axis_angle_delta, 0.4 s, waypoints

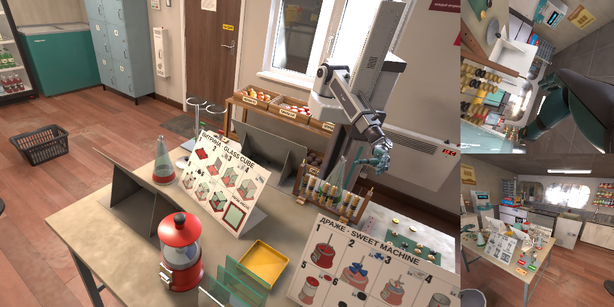R -48 633 218, 86 49 -13, -45 86 25, 93, tips 15 -10 122, 21 103 119, 4 105 123, -13 106 120, -28 102 98. Base. Camera 451 1617 845, 8 -83 -55, -99 -15 7

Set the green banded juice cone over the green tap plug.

position: 1.1 -3.9 -4.8; rotation: -0.49 -0.65 -0.58 12.5; thumb: 0.0 0.1 0.0; index: 0.0 0.0 0.0; middle: 0.0 -0.1 0.0; ring: 0.0 -0.1 0.0; little: 0.0 0.0 0.0
base: 0.0 0.0 0.0
